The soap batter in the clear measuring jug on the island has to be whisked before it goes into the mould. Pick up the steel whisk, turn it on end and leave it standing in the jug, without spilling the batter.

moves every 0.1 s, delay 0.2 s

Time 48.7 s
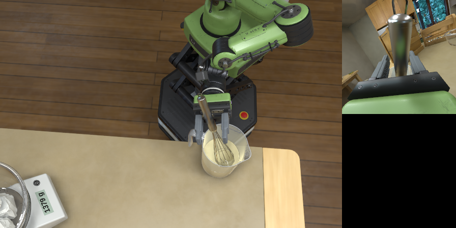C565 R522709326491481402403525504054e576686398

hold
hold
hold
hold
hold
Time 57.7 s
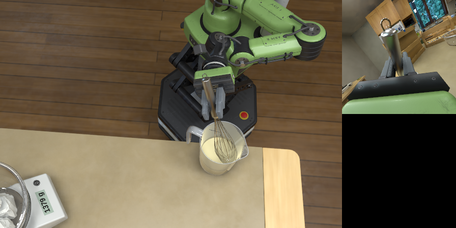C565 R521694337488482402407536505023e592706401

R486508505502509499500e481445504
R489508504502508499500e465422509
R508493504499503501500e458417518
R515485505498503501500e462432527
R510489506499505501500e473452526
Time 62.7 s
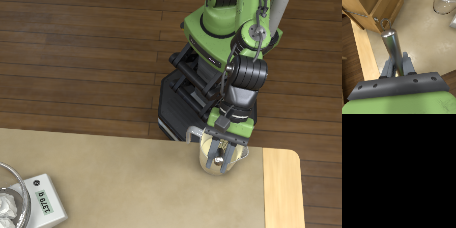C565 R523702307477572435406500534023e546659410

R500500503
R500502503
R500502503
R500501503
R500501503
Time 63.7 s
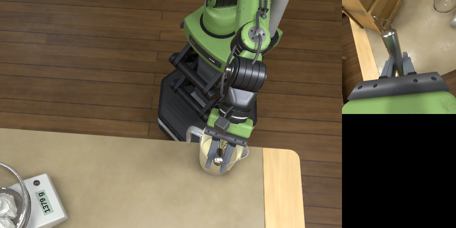C565 R523704308477572435406500534023e547659411

R501503502
R500502503
R501502503
R501502503
R501502503
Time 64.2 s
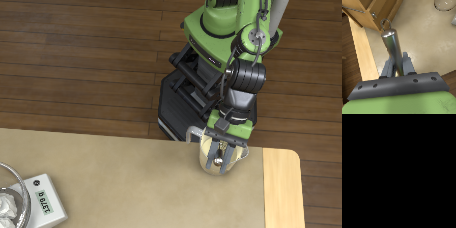C565 R523706308477572435406500534023e547659411

R501501503
R501501502
R500501502
R500502502
R500502503
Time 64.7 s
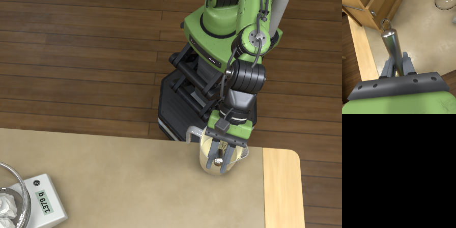C565 R524708309477572435406500534023e548659411

R500502503
R500501502
R500501502
R500501502
R500501501
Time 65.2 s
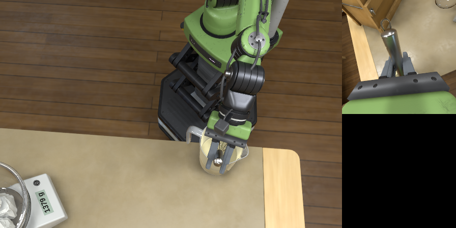C565 R524710309477572435406500534023e548659411

R500501501
R500502501
R500502502
R501502502
R501502502
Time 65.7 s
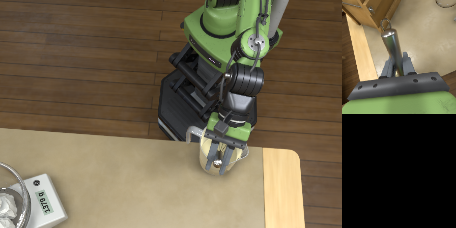C565 R524712309477572435406500534023e548659411

R500502502
R500501502
R500501502
R500501502
R500501502
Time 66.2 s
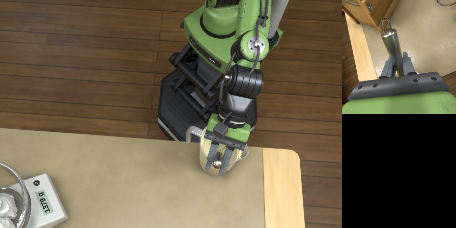C565 R524714309477572435406500534023e549659410

R500501502
R500501502
R500500502
R500499502
R500499502
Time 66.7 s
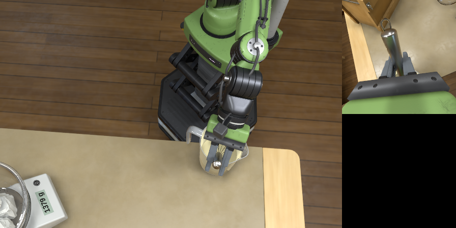C565 R524715309477572435406500534023e549659410

hold
R501499502
R501500502
hold
R500500502
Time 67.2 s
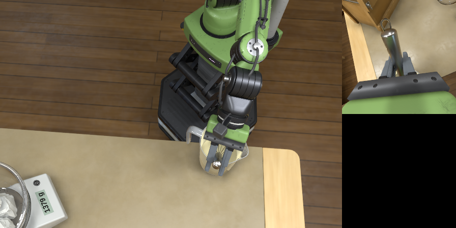C565 R524715309477572435406500534023e549659410

R500500502
R500500502
R500500502
R500500502
R500500502
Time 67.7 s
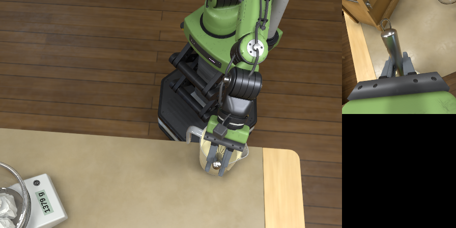C565 R524716309477572435406500534023e549659410

hold
R500498502
hold
hold
hold
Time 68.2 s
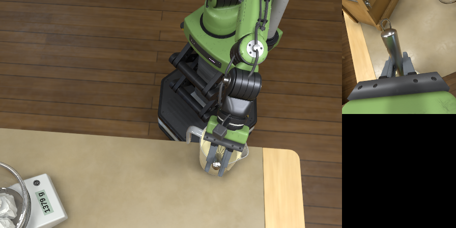C565 R524717309477572435406500534023e549659410

hold
hold
hold
R501499502501500500500
hold
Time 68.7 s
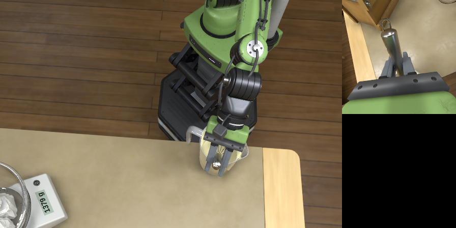C565 R524717309477572435406500534023e549659410

R501499501501500499500
R500498502500500500500
R500498502500500500500
hold
hold
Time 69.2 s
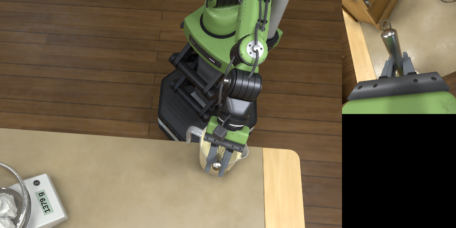C565 R524717309477573436406500534023e549660410

hold
hold
hold
hold
hold
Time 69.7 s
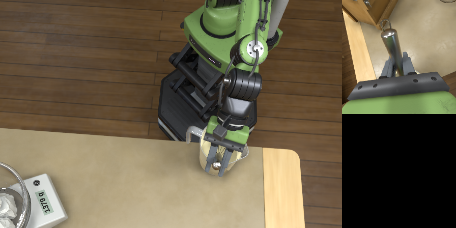C565 R524717309477573436406500534023e549660410

hold
R500498501
hold
R500499501
hold
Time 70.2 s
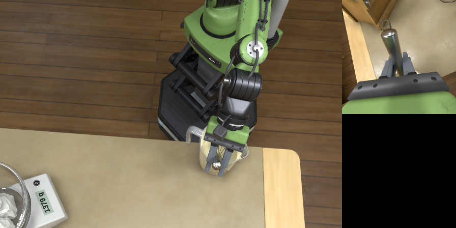C565 R524717309477573436406500534023e549660410

hold
R500499501500500499500
hold
R500499501500500500500
R500498501
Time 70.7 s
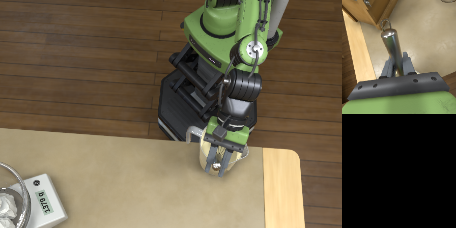C565 R524717309478573436406500534023e548660409

hold
R500499502500500500500
hold
R500498502
hold
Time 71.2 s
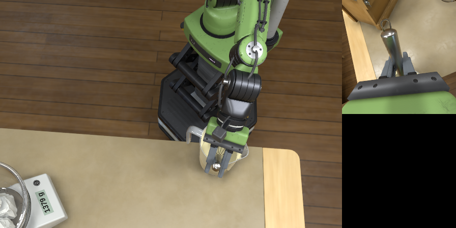C565 R523717309478574436406500534023e548660409

hold
hold
hold
hold
R500499502500500500515
